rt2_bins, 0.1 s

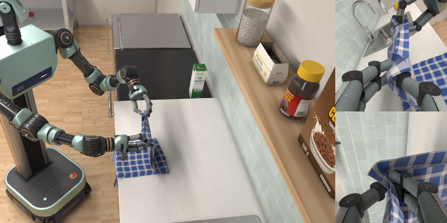R 789 67 1120, 58 80 -17, -10 -14 -98, 0, tips 0 -7 146, 12 4 148, -12 5 147. L 678 198 1127, 82 -45 -34, -57 -62 -55, 0, tips 0 6 146, 12 -6 147, -12 -5 148. Camera 1348 -702 2194, -38 62 -68, 80 59 9

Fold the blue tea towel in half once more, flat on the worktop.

0 128 127 128 128 128 128 255 128 128 128 128 128 128 128 128 128 127 128 128 129 128 127 254 128 128 128 128 128 128 128 128 128
